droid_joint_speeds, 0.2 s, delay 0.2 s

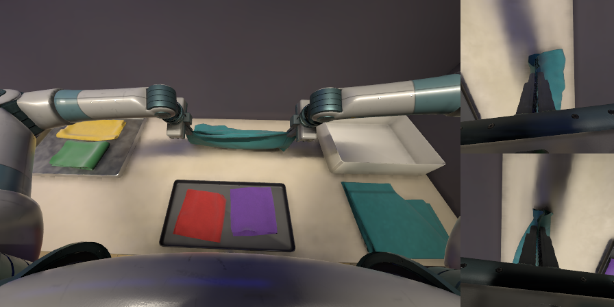R joints 97 48 -113 127 -124 70 -2, 586 -232 161, 43 0 -90, -90 1 -43, 5. L joints 79 45 -90 126 54 -84 173, 586 188 159, 42 -1 -91, 91 -1 42, 4. Torso joints 759. Base. Camera 128 2 673, 56 2 -83, 3 -100 0

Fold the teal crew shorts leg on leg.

[-0.26, 0.00, -0.10, 0.13, -0.40, 0.06, 0.25, 1.00, -0.52, 0.01, 0.23, 0.12, -0.36, -0.15, -0.04, 1.00, -0.004, 0.000, 0.000, 0.00]
